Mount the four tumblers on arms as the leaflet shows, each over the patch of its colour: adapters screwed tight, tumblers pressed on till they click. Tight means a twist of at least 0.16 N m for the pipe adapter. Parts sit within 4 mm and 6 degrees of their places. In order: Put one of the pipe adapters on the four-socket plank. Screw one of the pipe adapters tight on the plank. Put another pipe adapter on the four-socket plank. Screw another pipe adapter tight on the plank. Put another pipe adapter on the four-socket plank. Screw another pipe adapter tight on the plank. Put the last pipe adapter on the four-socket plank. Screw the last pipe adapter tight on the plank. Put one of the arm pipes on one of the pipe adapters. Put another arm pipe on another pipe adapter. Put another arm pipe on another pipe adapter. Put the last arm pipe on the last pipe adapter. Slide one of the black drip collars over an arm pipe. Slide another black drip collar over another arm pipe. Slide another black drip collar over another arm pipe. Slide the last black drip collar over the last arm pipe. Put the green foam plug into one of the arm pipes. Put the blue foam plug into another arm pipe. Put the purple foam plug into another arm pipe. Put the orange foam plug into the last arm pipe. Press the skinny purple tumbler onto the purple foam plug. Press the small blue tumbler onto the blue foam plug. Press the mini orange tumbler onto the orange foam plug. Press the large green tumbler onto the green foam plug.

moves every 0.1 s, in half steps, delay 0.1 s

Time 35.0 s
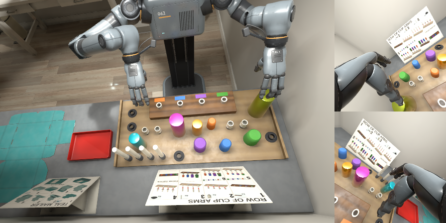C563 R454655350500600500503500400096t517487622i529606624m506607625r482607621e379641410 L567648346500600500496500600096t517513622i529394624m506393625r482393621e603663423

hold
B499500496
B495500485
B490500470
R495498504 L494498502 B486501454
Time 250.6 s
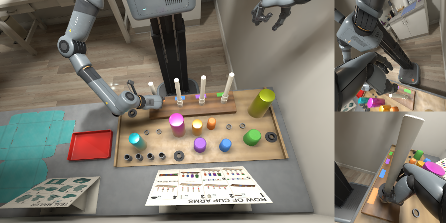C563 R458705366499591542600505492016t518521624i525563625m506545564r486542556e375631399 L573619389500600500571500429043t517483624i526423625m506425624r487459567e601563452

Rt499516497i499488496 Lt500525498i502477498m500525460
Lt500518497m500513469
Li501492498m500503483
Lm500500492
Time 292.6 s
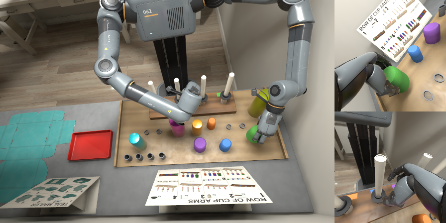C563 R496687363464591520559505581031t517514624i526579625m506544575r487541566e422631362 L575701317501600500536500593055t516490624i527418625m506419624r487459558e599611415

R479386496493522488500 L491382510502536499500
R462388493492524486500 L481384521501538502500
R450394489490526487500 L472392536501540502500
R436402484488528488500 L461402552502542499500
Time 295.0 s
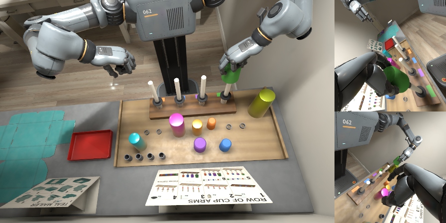C563 R445619348500600500597500526031t517514624i526579625m506544575r487541566e365602394 L545645365500600500597500525055t516490624i527418625m506419624r487458556e601595448

L513508520
L507510512500500500500
L502512506
L501514502
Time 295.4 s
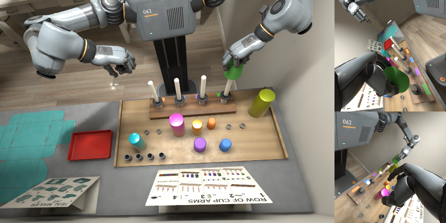C563 R446619348500600500597500526031t517514624i526579625m506544575r487541566e365602394 L548646370499600499597501525055t516490624i527418625m506419624r487458556e600594455

L500518500
L500524500
L502532499
L502536499
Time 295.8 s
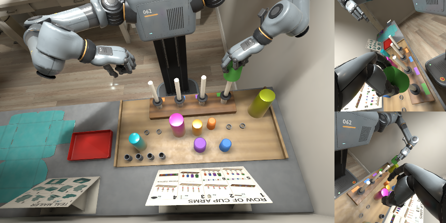C563 R446619348500600500597500526031t517514624i526579625m506544575r487541566e365602394 L548651370499600499597501525055t516490624i527418625m506419624r487458556e601594454

L500538500
L498532501
L498526501
L500516500
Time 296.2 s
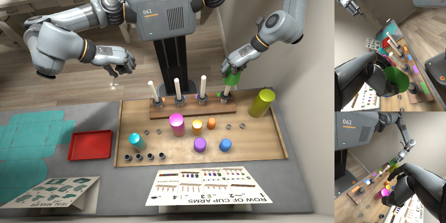C563 R446619348500600500597500526031t517514624i526579625m506544575r487541566e365602394 L548658370499600499597501525055t516490624i527418625m506419624r487458556e601594453

L500510500
hold
hold
hold
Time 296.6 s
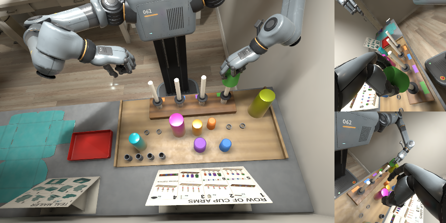C563 R445619348500600500597500526031t517514624i526579625m506544575r487541566e365602394 L547660370499600499597501525055t516490624i527418625m506419624r487458556e601595453

L502502499t503475496i499512499m500513497r500499500
Lt501491500i500504500m500505500r500499500
Lt500501500i500499500m500499500r500501500
Lt500501500i500499500r500501500
Lt500501500i500498500m500498500
L500498500t500501500i500498500m500498500
L500480500t500505500i501494500m500494500r500500502
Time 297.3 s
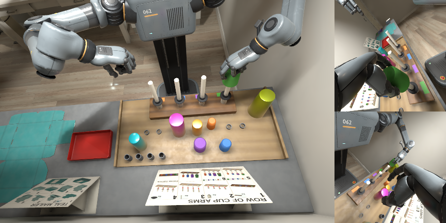C563 R445619348500600500597500526031t517514624i526579625m506544575r487541566e365602394 L548661370499600499597501525061t516493624i527416625m506416624r487458556e601595453

L499458498t500507500i501492500m500492500r500501505
L497444484t500505500i500495500r500501507
L494446461t500501500r500501506
L492470423r500500505
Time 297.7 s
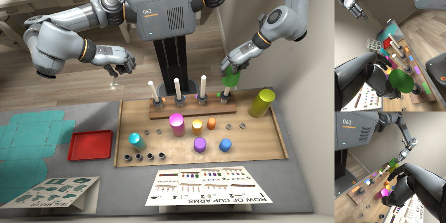C563 R445619348500600500597500526031t517514624i526579625m506544575r487541566e365602394 L547652367499600499597501525074t516499624i528408625m506409624r487459562e601594453

L490496391r500500503e504514389
L488508377r500500502
L486510377
L486516382
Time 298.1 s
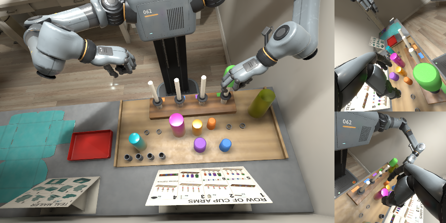C563 R446619348500600500597500526031t517514624i526579625m506544575r487541566e365602394 L545650344499600500597501525073t516498624i528409625m506408624r487460566e602597432

L486520384
L490534387
L490552391
L491574408
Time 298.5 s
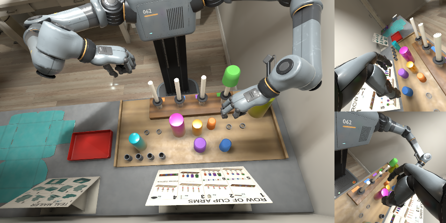C563 R445619348500600500597500526031t517514624i526579625m506544575r487541566e365602394 L543656320499600500597501525073t516498624i528409625m506408624r487460566e594603408

L492594427499498498500
L498610455
L501618478
L503616492
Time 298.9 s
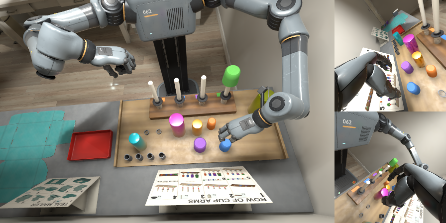C563 R445619348500600500597500526031t517514624i526579625m506544575r487541566e365602394 L541676307500600501597500525073t516498624i528409625m506408624r487460566e585613393

L502606499
L500588500
L500572500
L500552500
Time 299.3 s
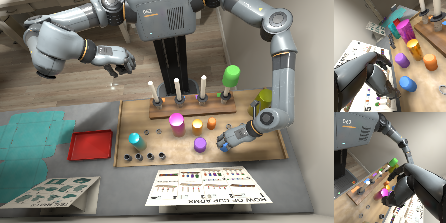C563 R446619348500600500597500526031t517514624i526579625m506544575r487541566e365602394 L541697306500600500597500525073t516498624i528409625m506408624r487460566e582624390

L501536502
L501518502
hold
hold
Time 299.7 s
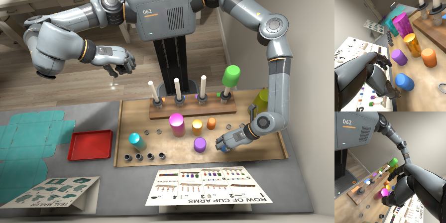C563 R446619348500600500597500526031t517514624i526579625m506544575r487541566e365602394 L541704306500600500597500526073t516498624i528409625m506408624r487460566e581629390

L500498500
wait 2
L499518507t500496500i500504500m500504500
L497536514
L497552512502500499500t500501500i500499500m500501500
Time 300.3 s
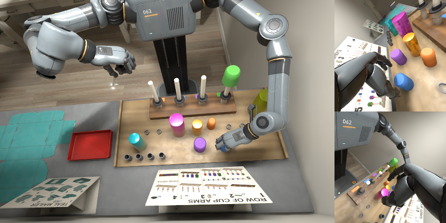C563 R445619348500600500597500526031t517514624i526579625m506544575r487541566e365602394 L541706307500600499597500526069t516496624i527411625m506410624r487460566e581629390

L498554505t501494500i500503500m500504500r500500499
L498546501t500499500i500501500m500501500r500500501
L500534500t500496500i500503500m500503500r500501500
Lt500501500i500499500m500499500r500500501
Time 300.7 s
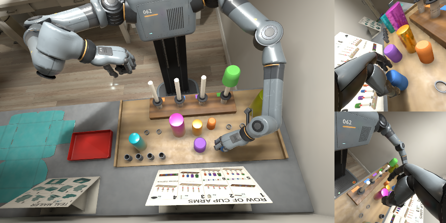C563 R445619348500600500597500526031t517514624i526579625m506544575r487541566e365602394 L541717308500600500597500526064t517493624i527413625m506413624r487460567e579635390

L501504502
Li500499500
L500500500
Lt500499500i500502500m500503500
L499502498t500493500i499508500m500509500
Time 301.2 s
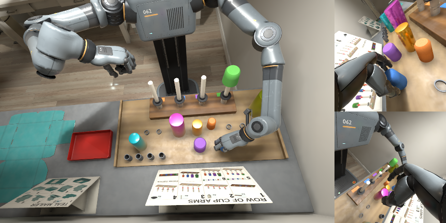C563 R445619348500600500597500526031t517514624i526579625m506544575r487541566e365602394 L541718308500600500597500526065t517494624i527412625m506413624r487460567e578636390

Lt500489500i499511500m500512500
L500502500t500490500i499511500m500512500
Lt500490500i499512500m500512500
Lt500499500m500507500
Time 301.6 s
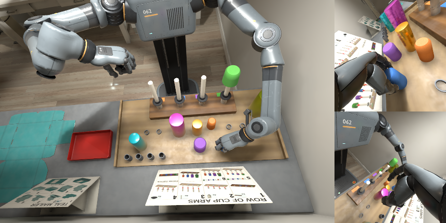C563 R445619348500600500597500526031t517514624i526579625m506544575r487541566e365602394 L541718308500600500597500526043t517485624i526424625m506426625r487460567e578637389

Lt501490498i500504499m500503498r500500498
Lt502476495i500507498m500506497r500500497
Lt503466491i499512497m500510496r500500497
Lt503470492i499514497m500512496r500500497
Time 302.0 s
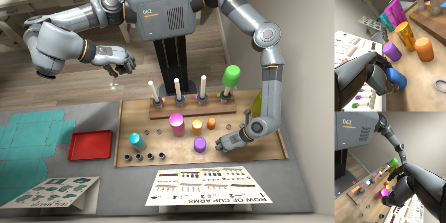C563 R445619348500600500597500526031t517514624i526579625m506544575r487541566e365602394 L541718308500600500597500526040t517483623i526425625m506427624r487460565e578637389

Lt503468491i499519496m500516495r500500497
L500496500r500500497
L500482500r500500497e506482499
L500462500
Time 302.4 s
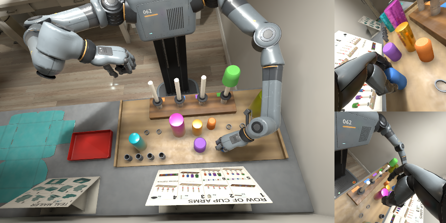C563 R445619348500600500597500526031t517514624i526579625m506544575r487541566e365602394 L541718308500600500597500526039t516482623i526425625m506428624r487460561e578637390

L500438500500502500500t504468491r500499497
L499420503500504500500
L499402503500506500500
L499390503500508500500r500499498
